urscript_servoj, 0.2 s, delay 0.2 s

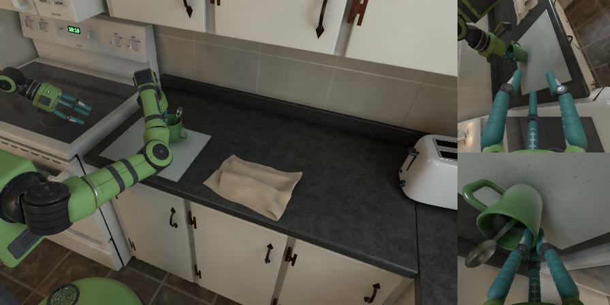R joints 74 17 -47 73 50 -104 -31, 632 -129 76, 30 3 -95, -89 38 -27, 9. L joints 138 56 -128 130 -67 23 -32, 438 48 182, 36 -74 -57, -90 -12 -41, 47. Torso joints 647. Camera -168 -734 774, 70 28 -66, 39 -92 2
servoj([1.2843, 0.3005, -0.8157, 1.2673, 0.8654, -1.8201, -0.5387]) # right
rq_move(232) # right
servoj([2.4016, 0.9743, -2.2262, 2.2708, -1.1616, 0.3999, -0.5600]) # left
rq_move(137) # left
set_torso([0.647])

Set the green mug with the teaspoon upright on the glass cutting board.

servoj([1.2780, 0.3040, -0.8124, 1.2706, 0.8684, -1.8148, -0.5385]) # right
rq_move(174) # right
servoj([2.4016, 0.9734, -2.2262, 2.2706, -1.1619, 0.3995, -0.5591]) # left
